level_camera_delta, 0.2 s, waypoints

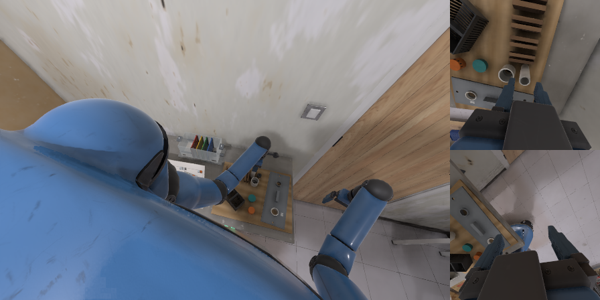R 516 720 181, 0 100 0, 79 0 -62, 94. L 181 793 436, 0 100 0, 25 0 97, 42. Base. Head 38 55. Camera 936, 0 82 57, 100 0 0

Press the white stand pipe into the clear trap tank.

R500500500 L503506499500497500500
